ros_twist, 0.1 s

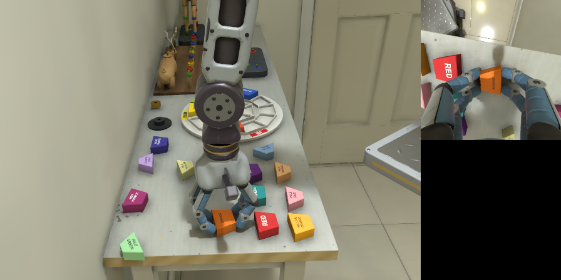R 477 370 22, 0 0 -100, 39 92 0, 36, tips 19 -26 146, 18 26 147, -18 26 146, -18 -27 146. Base. Camera 14 685 550, 71 -45 -54, -56 -83 -5

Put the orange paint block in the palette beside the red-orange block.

twist: {linear: {x: 0.000, y: 0.000, z: 0.000}, angular: {x: 0.00, y: 0.00, z: 0.00}}
gripper: {position: 0.019}
thumb: {thumb_x: 0.000, thumb_y: 0.010, thumb_z: 0.002}
index: {index_x: 0.000, index_y: 0.000, index_z: 0.000}
middle: {middle_x: 0.000, middle_y: -0.009, middle_z: -0.002}
ring: {ring_x: 0.000, ring_y: 0.000, ring_z: 0.000}
cmd_vel: {linear: {x: 0.000, y: 0.000}, angular: {z: 0.00}}
